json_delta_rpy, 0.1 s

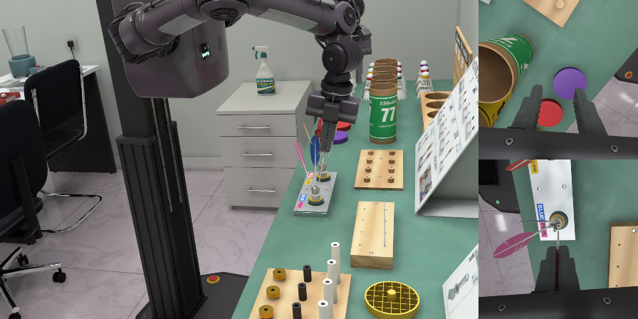R 458 -108 165, -21 -3 -98, 97 12 -21, 1. L 425 309 205, 0 0 -100, -81 -59 0, 36. Camera 771 -1191 618, -41 83 -38, 91 40 -11

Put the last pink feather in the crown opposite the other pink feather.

{"right": {"position": {"x": -0.9, "y": -0.3, "z": -3.0}, "grip": 0.00}, "left": {"position": {"x": 0.4, "y": -0.3, "z": -0.1}}}
